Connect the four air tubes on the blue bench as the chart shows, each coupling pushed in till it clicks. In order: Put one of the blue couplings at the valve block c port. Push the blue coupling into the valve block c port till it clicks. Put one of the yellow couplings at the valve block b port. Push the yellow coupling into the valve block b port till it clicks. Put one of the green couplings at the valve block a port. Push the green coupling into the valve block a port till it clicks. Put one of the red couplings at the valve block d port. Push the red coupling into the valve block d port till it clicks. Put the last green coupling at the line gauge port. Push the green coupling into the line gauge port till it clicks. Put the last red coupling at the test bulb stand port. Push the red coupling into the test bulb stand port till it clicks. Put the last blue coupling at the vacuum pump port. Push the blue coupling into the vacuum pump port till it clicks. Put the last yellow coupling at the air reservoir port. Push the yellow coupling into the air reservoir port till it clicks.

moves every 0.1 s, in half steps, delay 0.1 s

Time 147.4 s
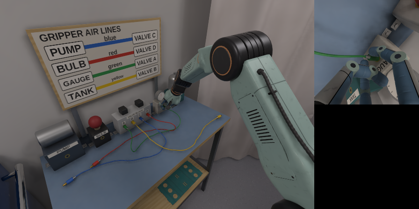C533 R508625439470589534441455567027t500528601i517505645m483505645e546525346

Ri503506502m497506502
Rt500501501
Rt500501502
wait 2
R499484491
R494466478
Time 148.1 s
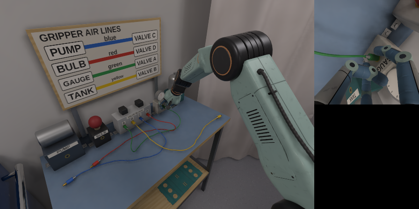C533 R508625439470589534441455567036t500529602i522512647m478512647e546525346

R479458457
R461458438500498500500
R445464425498488499500
R439472423499478497500
R442480432498472499500
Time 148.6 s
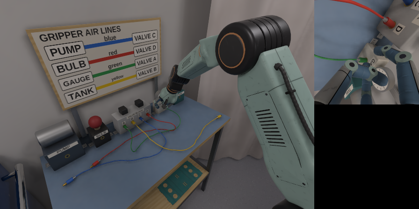C533 R500615426469589533438454564036t500529602i522512647m478512647e545516335

R448486442498466499500
R455490451498464499500
R459492457496462498500
R462492460498462499500
R460494460498462499500
